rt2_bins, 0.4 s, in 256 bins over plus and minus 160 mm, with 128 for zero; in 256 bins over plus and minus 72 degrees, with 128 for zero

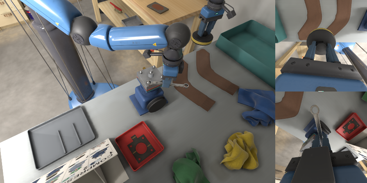R 655 -71 1076, 0 0 -100, 41 -91 0, 13. L 689 298 1107, 0 0 -100, -60 -80 0, 36. Base. Camera 760 -473 1589, -29 49 -82, 86 51 0

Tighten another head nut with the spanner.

0 132 114 127 128 128 102 255 128 128 128 128 128 128 255 128 128 128
